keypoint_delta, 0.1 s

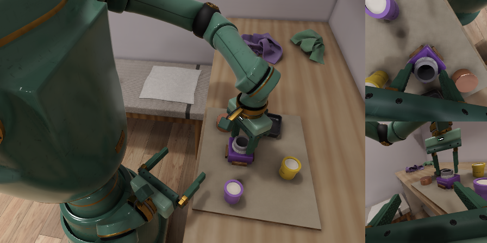R -22 526 329, 64 0 77, 77 0 -64, 110. L 142 532 402, 0 100 0, -45 0 89, 56. Base. Camera 601, -3 74 67, 100 4 0

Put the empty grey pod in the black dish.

R500500500 L500499501517501463481501535
